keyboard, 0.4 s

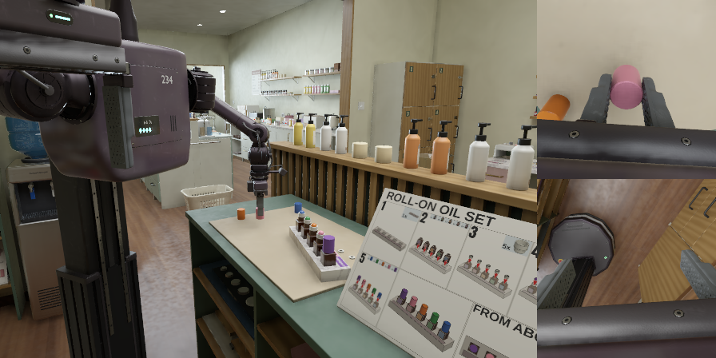R -165 51 268, 0 100 0, -43 0 -90, 110. L -36 407 1220, 0 100 0, 12 0 -99, 30. Base. Camera 478, 0 23 97, 100 1 0

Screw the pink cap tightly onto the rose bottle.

R> a1 s1 L> d33 r44 s55 q31 x9
